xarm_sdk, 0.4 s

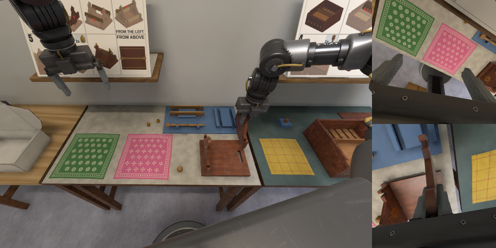R 472 -379 154, 0 -1 -100, -27 -96 1, 12. L 590 183 352, 0 0 -100, 0 -100 0, 110. Base. Head -15 50. Camera 125 -20 647, 62 -17 -77, -26 -97 0
right.set_servo_cartesian([472.3, -378.6, 154.5, 179.6, -0.2, -15.6])
right.set_gripper_position(92)
left.set_servo_cartesian([589.9, 182.9, 352.2, 180.0, 0.1, 0.0])
left.set_gripper_position(850)
base.move(0.0, 0.0, 0.0)
head.move(-15.0, 50.0)

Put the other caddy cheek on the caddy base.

right.set_servo_cartesian([403.3, -355.3, 153.1, 179.7, 0.1, -15.6])
right.set_gripper_position(7)
left.set_servo_cartesian([589.6, 183.0, 352.4, 180.0, 0.0, 0.0])
head.move(-14.9, 49.9)
